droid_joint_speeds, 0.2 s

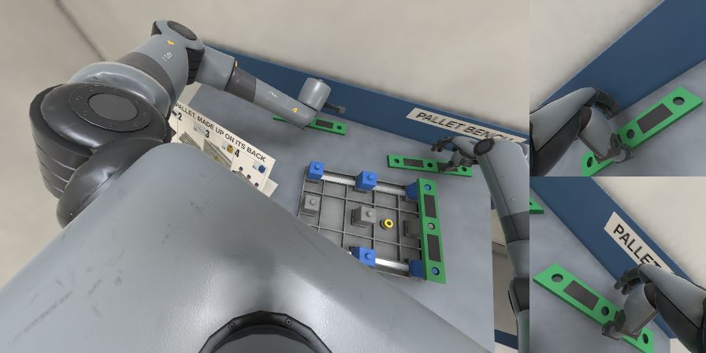R joints 42 38 -43 58 65 -43 -14, 711 -270 62, 0 -1 -100, 88 47 0, 65, tips 16 6 124, 27 87 125, 6 87 124, -13 40 67. L joints 54 51 -89 92 25 -59 103, 621 191 61, 0 0 -100, -94 -35 0, 64, tips 16 -6 124, 27 -87 125, 6 -87 125, -13 -40 66. Torso joints 777. Base. Head 36 68. Camera 96 33 687, 30 22 -93, 59 -81 0

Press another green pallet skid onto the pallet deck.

[0.00, 0.00, 0.00, -0.01, 0.00, 0.00, -0.01, 0.33, 0.000, 0.000, 0.000, 0.000, 0.000, 0.000, 0.000, 0.000, 0.000, 0.000, 0.000, 0.000, -0.08, -0.12, -0.02, -0.18, -0.09, 0.09, 0.03, 0.33, 0.000, 0.000, 0.000, 0.000, 0.000, 0.000, 0.000, 0.000, 0.000, 0.000, 0.000, 0.000, 0.000, 0.000, 0.000, 0.00, 0.00, 0.00]
